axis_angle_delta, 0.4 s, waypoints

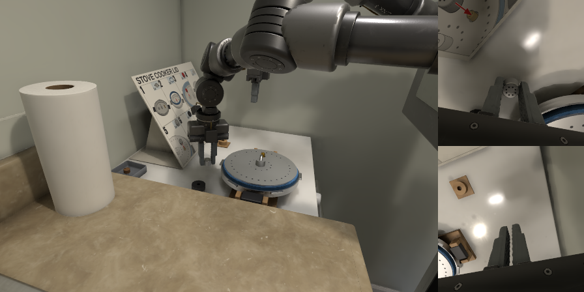R 579 -257 160, 0 0 -100, 0 -100 0, 6. L 628 53 36, 0 0 -100, -79 -61 0, 24. Base. Camera 360 645 391, 33 -84 -43, -92 -38 4

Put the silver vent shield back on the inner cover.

right position: 0.0 0.0 0.0; rotation: 0.91 -0.39 -0.12 0.1; gripper: 0.8
left position: -1.2 -0.5 6.4; rotation: -0.09 0.99 0.06 0.1; gripper: 0.0
base: 0.0 0.0 0.0
